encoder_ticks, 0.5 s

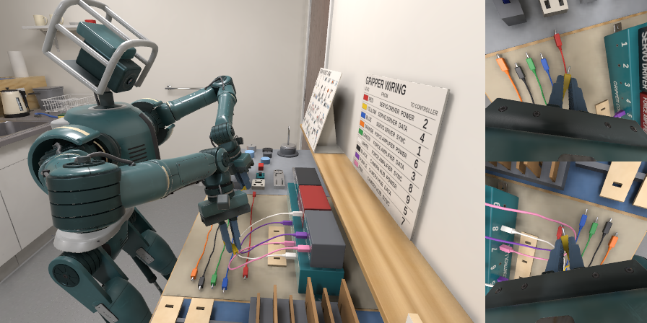R joints 108 50 -110 124 -99 87 -45, 416 -226 80, 22 -20 -95, -87 -48 -10, 11. L joints 114 25 -114 119 -97 78 -26, 420 100 82, 33 16 -93, 84 -50 21, 11. Torso joints 358. Base. Camera 492 -765 506, -9 93 -36, 100 9 -1
3277,2621,802,3456,916,3032,1533,11,3345,2335,746,3405,945,2933,1756,11,358,0,0,2048

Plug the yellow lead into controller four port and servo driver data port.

3271,2543,853,3397,919,2949,1337,0,3350,2414,763,3386,912,2839,1463,0,358,0,0,2048
